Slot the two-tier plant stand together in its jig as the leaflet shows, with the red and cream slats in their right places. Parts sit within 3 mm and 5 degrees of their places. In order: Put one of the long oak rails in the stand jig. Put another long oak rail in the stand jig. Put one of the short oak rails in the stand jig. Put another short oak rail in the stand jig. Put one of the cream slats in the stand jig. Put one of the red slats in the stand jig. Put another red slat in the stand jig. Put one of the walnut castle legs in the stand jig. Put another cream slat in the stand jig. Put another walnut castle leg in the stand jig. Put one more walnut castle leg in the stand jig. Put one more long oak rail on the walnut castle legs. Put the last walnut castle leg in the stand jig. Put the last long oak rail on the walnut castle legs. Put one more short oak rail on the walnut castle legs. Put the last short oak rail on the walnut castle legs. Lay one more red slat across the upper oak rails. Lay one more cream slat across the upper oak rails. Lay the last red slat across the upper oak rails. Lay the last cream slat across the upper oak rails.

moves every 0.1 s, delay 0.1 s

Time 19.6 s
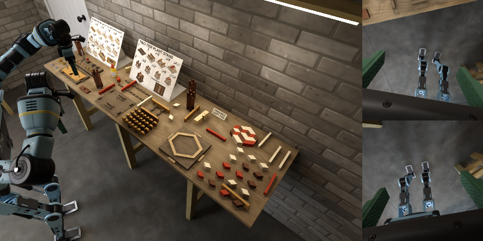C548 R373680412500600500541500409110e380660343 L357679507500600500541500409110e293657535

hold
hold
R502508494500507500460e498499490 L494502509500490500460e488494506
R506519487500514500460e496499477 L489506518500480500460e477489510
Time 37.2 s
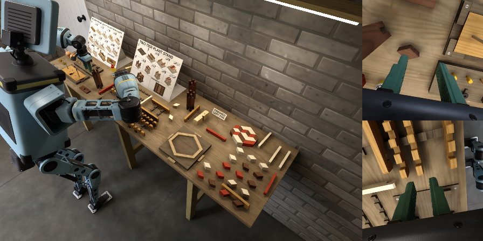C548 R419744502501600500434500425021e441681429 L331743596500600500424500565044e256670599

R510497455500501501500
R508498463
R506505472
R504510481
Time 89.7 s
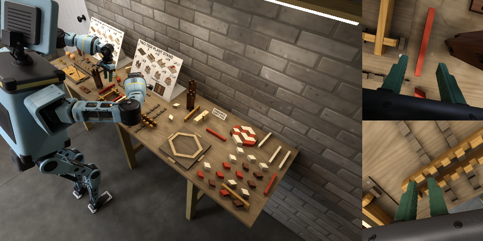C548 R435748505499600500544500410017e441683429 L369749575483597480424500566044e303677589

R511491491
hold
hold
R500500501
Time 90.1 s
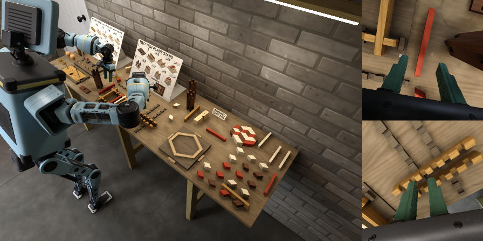C548 R441744501500600500545500410017e441680424 L369749575483597481424500566044e303677589

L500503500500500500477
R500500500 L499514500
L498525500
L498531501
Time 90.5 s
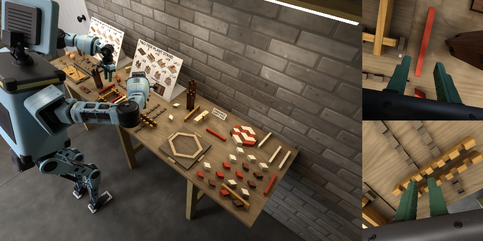C548 R441744501500600500544500410017e441680424 L369752575483597481424500566029e303679589

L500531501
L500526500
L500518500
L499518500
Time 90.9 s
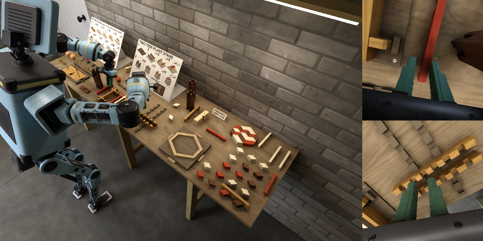C548 R441744501500600500545500410017e441680424 L368762576483597481424500565022e305685588

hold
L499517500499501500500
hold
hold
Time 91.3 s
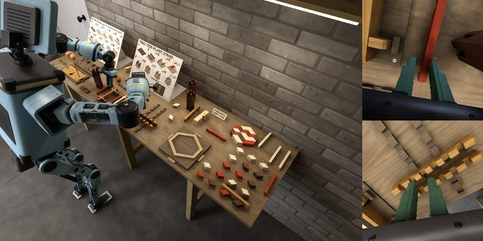C548 R441744500500600500545500410017e441680424 L368762576482597481424499566022e305685588

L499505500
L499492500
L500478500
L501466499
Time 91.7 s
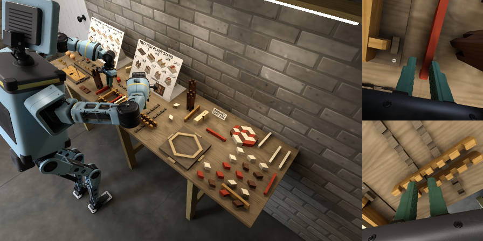C548 R441744501500600500545500410017e441681424 L368760576482597481425499566021e305685588

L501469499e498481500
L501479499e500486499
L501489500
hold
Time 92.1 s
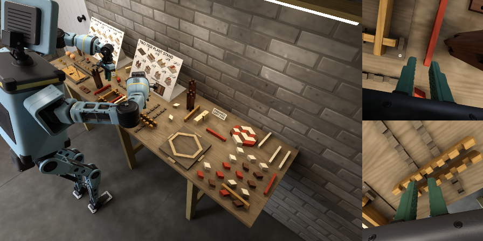C548 R441744501500600500544500410017e441680424 L369749576483597481425500566021e303677589

L500500500
hold
L500499500500501500523
L501493501499509497500
L501485501499519494500
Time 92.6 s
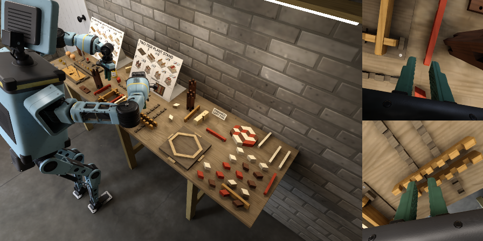C548 R441744501500600500544500410017e441680424 L369748576483597481426500568030e303677589

L499479500499525493500
L497476498500529492500
L496476497500530492500
L495477497500531493500
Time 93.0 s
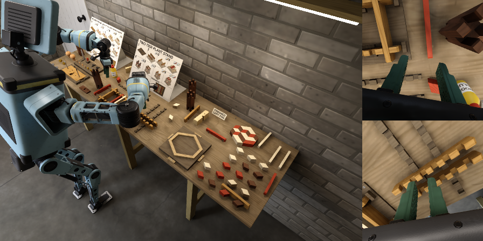C548 R441744501500600500545500410017e441680424 L368739575488598486458508590044e300673590

L493477496500531493500
L492478493500531493500
L490478493501531494500e487486503
L489478492502531495500
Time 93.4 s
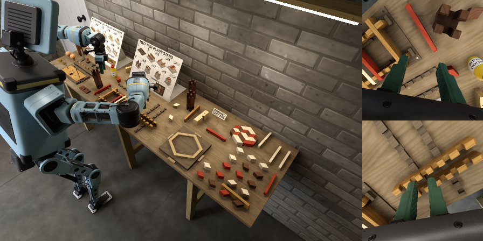C548 R441744501500600500545500410017e441680424 L365729573493599491504509600044e294668592

L489479491502531495500
L488481490502531495500
L486484489503531496500
L485487488503531496500
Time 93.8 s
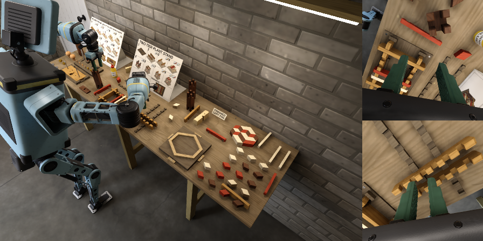C548 R441744501500600500544500410017e441680424 L360720569498600497549503587044e288663593

L483494487503532497500
L483502488504532497500
L486513489504531498500e489504504
L490519492505531498500e493506503
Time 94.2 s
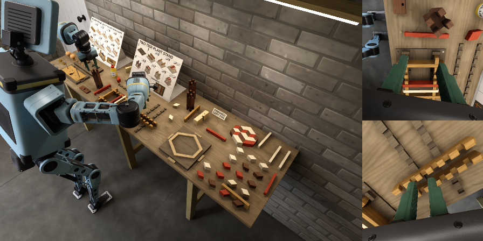C548 R441744501500600500545500410017e441680424 L353719564503600503583496555044e282663595

L494523495505531498500e496510503
L497526497505531499500
L498527499506531499500
L498526500507531499500
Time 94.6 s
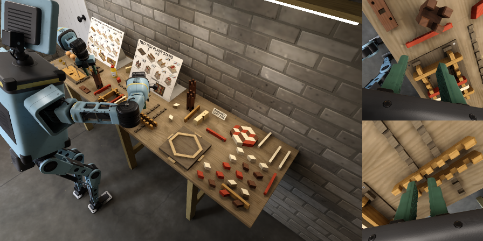C548 R441744501500600500545500410017e441680424 L351729562508599508599491511044e280667596

L499526501507531500500
L501526502507531501500
L502525503508530501500e503507500
L502525503508530501500e503506500
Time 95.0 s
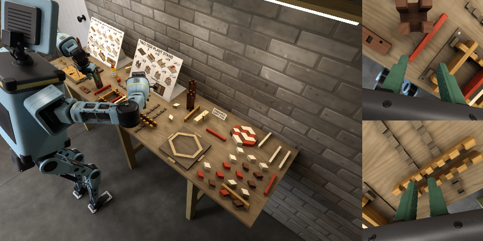C548 R441744501500600500544500410017e441680424 L351740563513598514593493465044e280672597

L502522503508527501500e503506500
L501519502507523501500
L501510501504514501500
hold
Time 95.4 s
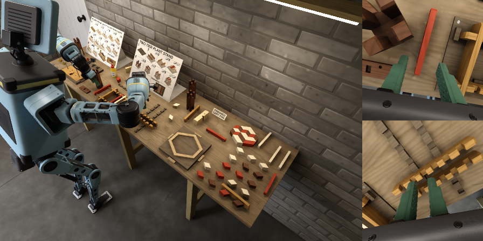C548 R441744501500600500545500410017e441680424 L351749564518597519574500432044e281675597

hold
hold
L501509500500499500477
L501519499
L501525498500500500500
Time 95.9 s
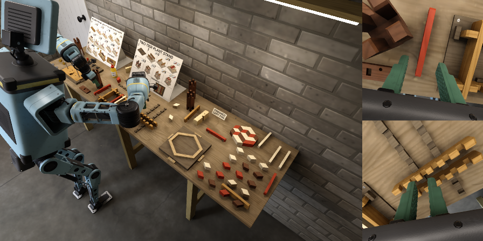C548 R441744501500600500544500410017e441680424 L352750564518597519573500432036e282676597

L501526498
L500524499
L500520501
L500516501
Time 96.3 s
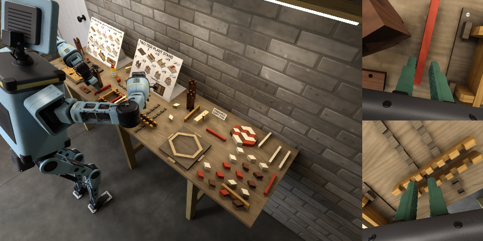C548 R441744501500600500544500410017e441680424 L352761563517597519573500432021e284683597

L500512500
L501507499
hold
L500500500
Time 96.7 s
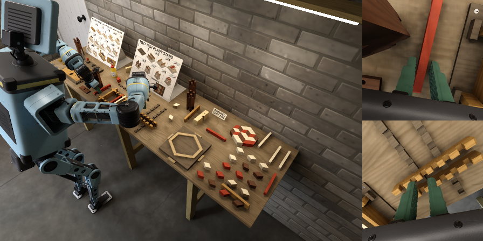C548 R441744501500600500545500410017e441680424 L352766563518597519573500432021e285686596

hold
L500500500500500500479
hold
hold
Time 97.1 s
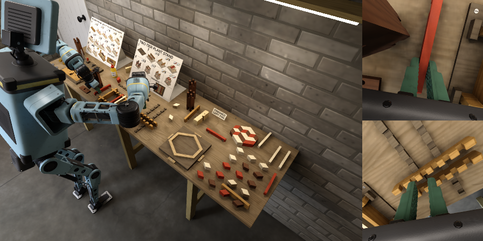C548 R441744501500600500544500410017e441680424 L352767563518597519573500432012e285686596

hold
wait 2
L499488499
L498475497
L502464491e502476500
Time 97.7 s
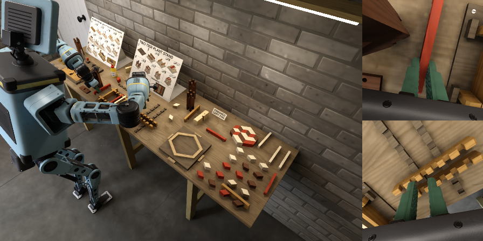C548 R441744501500600500545500410017e441680424 L352763563518597519573500432011e285685597

L507461482
L519465470500499500500
L531476462
L538489460500498500500
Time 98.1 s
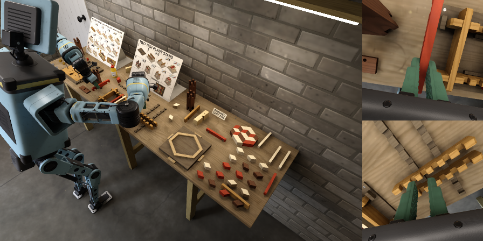C548 R441744501500600500544500410017e441680424 L357748553518597519574500432011e290676595

L539498463
L535506469500499500500
L530510476e533506477
L521514484500499499500
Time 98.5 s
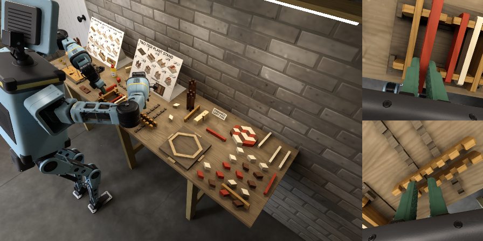C548 R441744501500600500544500410017e441680424 L373748538517597520575501434011e311677584

L513516490
L506511495
hold
hold
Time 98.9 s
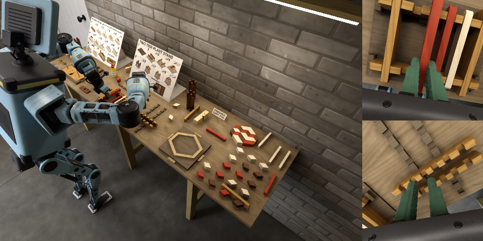C548 R441744501500600500545500410017e441680424 L378753535517597520575500434011e318680579

hold
L500505499500501500500
L501510498
L501512498
L501511499
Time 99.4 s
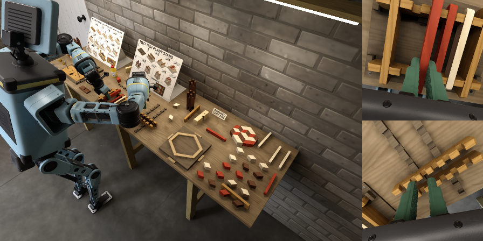C548 R441744501500600500544500410017e441680424 L378755534517596520575500434011e318682578

L500507500
hold
hold
hold
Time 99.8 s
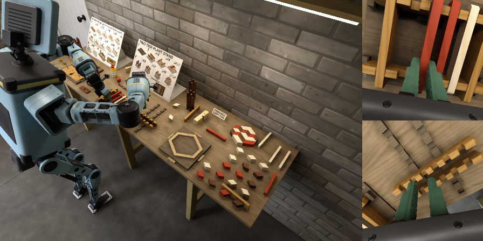C548 R441744501500600500544500410017e441680424 L378758534518596520575500434011e319684578

L500501500
L501503501
L501506501
L500507500
L500509500
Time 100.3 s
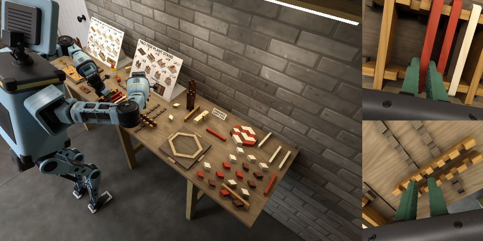C548 R441744501500600500544500410017e441680424 L378760534518596520575500434011e319684578

L501510500
hold
hold
hold
L501501500500500500514
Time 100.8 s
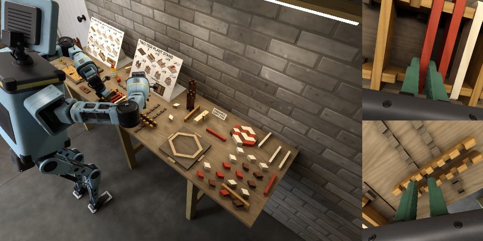C548 R441744501500600500545500410017e441680424 L378762534517597519575500434011e319686578

L501501500500500500506
L501500500
L501497499
L500487499
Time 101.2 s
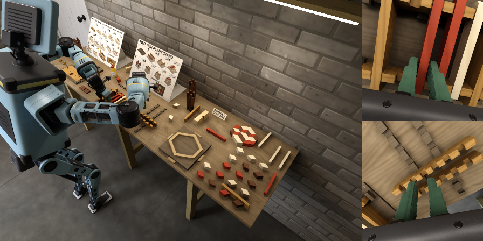C548 R441744501500600500545500410017e441680424 L378762534517597519575500434017e319686578

L499475501500499500500
L494467509497494500500
L488465518495489501500
L484465527494486502500
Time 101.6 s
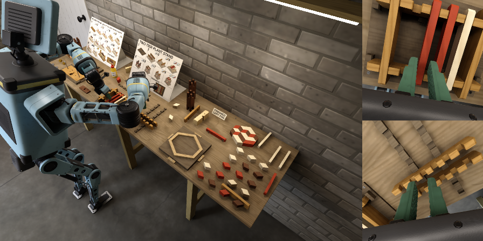C548 R441744501500600500544500410017e441680424 L378753535517597518577499436017e317681580

L481465531493485502500
L477466535494484502500
L475468537494484502500
L476470537494485503500
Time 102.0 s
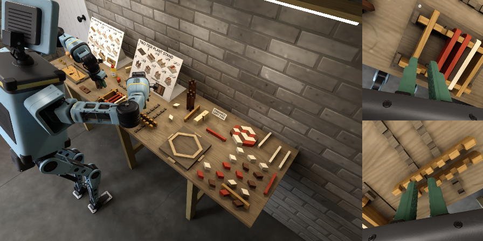C548 R441744501500600500545500410017e441680424 L369738548511599512589496455017e303674589

L477472537494485503500
L477474537495485503500e466487510
L477477537496485503500
L477482535496486503500
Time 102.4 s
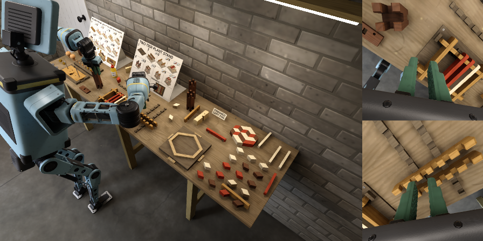C548 R441744501500600500544500410017e441680424 L359726564505600505597496477017e287669595

L479488531496488503500
L485496523497491503500
L491504516498494502500
L496505508499497501500
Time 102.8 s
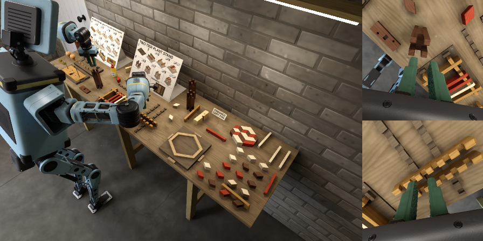C548 R441744501500600500545500410017e441680424 L350720577501600500600499495017e276668598

L499502503
hold
hold
L500500500501500500535
hold
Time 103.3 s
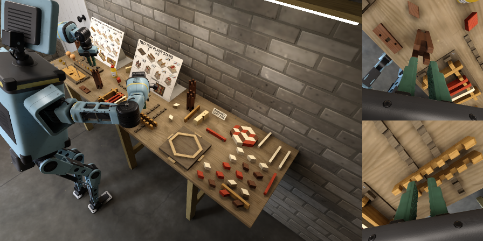C548 R441744501500600500544500410017e441680424 L349721579500600499600500498017e274669598

hold
hold
hold
hold
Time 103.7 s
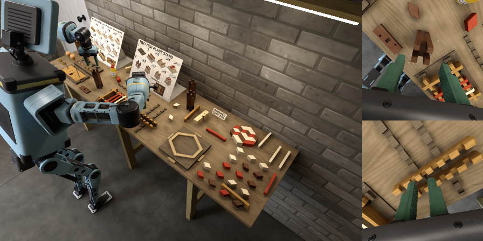C548 R441744501500600500544500410017e441680424 L349721579500600500600500498052e274669598

L500506499
L499516498
L499526499
L499530501
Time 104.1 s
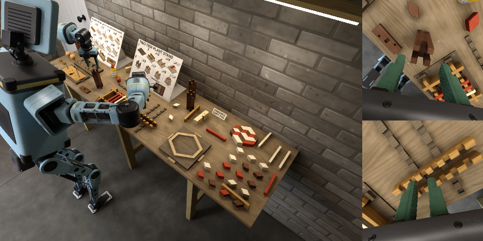C548 R441744501500600500544500410017e441680424 L349724579500600500600500498052e274670598

L499530501e501511501
L499527499
L500522499
L500518500
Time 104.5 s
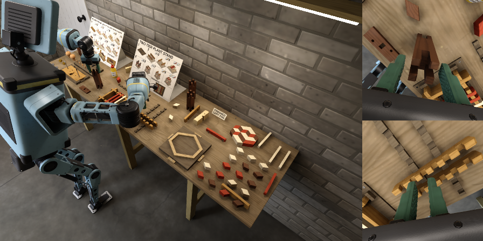C548 R441744501500600500545500410017e441680424 L349737579500600500600500498052e275676599

L500512501
L501506501
hold
hold
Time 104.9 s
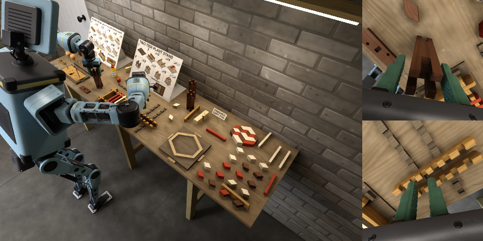C548 R441744501500600500545500410017e441680424 L349742579500600500600500498052e275678599

hold
L500501499
hold
L500501499500500501500
hold
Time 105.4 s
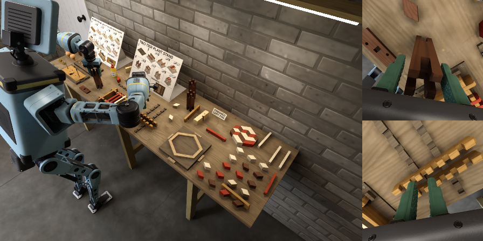C548 R441744501500600500544500410017e441680424 L349743579500600500600500497052e275679599

hold
hold
L500500500500500500460
L500500500500500500460
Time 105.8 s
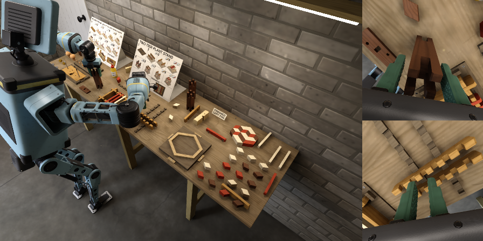C548 R441744501500600500544500410017e441680424 L349743579499600500600501498050e276679599

L500500500500500500460
L500500500500500500490
L500500500500500500490
L500500500500500500490
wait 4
L500489500
L499477499
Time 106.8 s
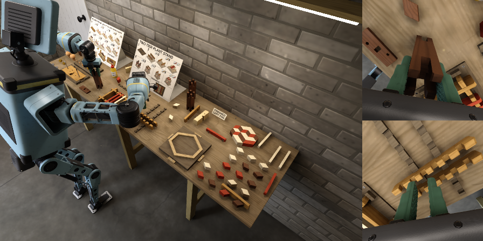C548 R441744501500600500545500410017e441680424 L349743579499600500600501498036e276679599

L495467494500497499500
L489464487500493500500
L482466479500491500500
L477473473500490500500e486482499
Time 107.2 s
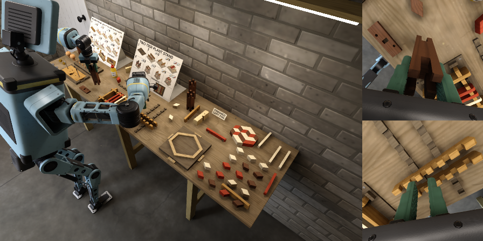C548 R441744501500600500545500410017e441680424 L347730576500600500600500502036e273673599

L478481474500491500500
L482487478499493500500
L489494487
hold
